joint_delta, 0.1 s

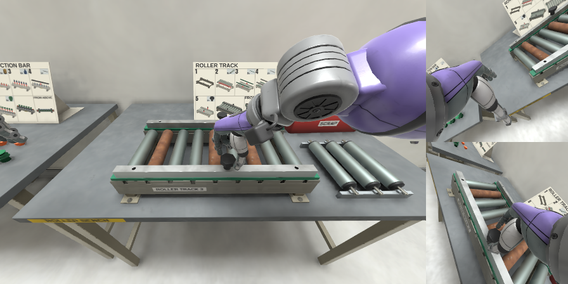R joints 142 45 -93 130 -103 65 -128, 447 -36 955, 2 -1 -100, 78 63 0, 28, tips 15 17 125, 15 77 126, 6 44 72, -10 41 63. L joints 21 76 60 129 88 -103 27, 366 386 1031, 0 0 -100, -100 0 0, 96, tips 15 12 123, 21 -106 124, 4 -106 125, -13 -107 122. Torso joints 306. Base. Head 0 39. Camera 203 0 1199, 78 0 -63, 0 -100 0

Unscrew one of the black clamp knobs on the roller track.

R500500500500500500500499t500500500i500500500m500500502r500499502 B500500500
